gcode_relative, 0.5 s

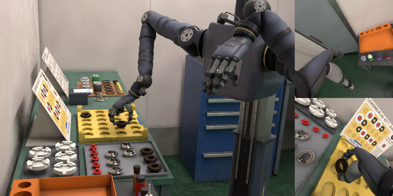R 248 -484 904, 0 0 -100, 84 -55 0, 52, tips 15 13 124, 24 80 125, 6 81 125, -10 42 56, -22 42 51. L 468 249 1272, 0 0 -100, -100 0 0, 96, tips 15 12 123, 21 -106 124, 4 -106 125, -13 -107 122, -28 -104 102. Base. Camera 1276 875 1524, -63 -72 -28, -76 65 3

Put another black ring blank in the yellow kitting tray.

T1 G91 G1 X-57.5 Y-99.5 Z-4.6 A-0.2 B0.0 C-5.4 S37.2
